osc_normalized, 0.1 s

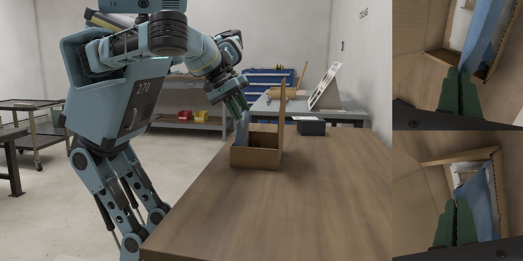R 479 -79 173, 50 0 -87, -87 -1 -50, 2. L 478 82 174, 50 0 -87, -87 -1 -50, 2. Base. Camera 686 -1149 378, -31 92 -23, 95 32 -1

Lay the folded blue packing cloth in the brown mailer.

[-0.005, -0.003, -0.016, 0.000, 0.000, 0.000, 0.94, -0.005, 0.000, -0.019, 0.000, 0.000, 0.000, 0.95, 0.000, 0.000, 0.000]
